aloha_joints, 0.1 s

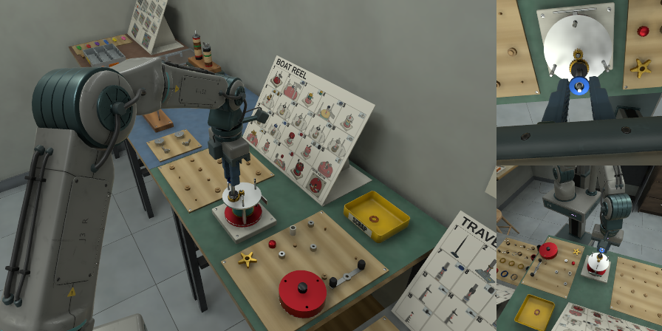R joints -59 37 -14 83 10 62 31, 433 442 150, -1 0 -100, 21 -98 0, 23. Torso joints 481. Camera 266 -257 731, 23 76 -61, 94 -33 -5
[-1.027, 0.644, -0.242, 1.442, 0.167, 1.085, 0.542, 0.21, 0.481]

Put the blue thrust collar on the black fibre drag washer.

[-1.024, 0.661, -0.237, 1.455, 0.170, 1.054, 0.539, 0.12, 0.481]
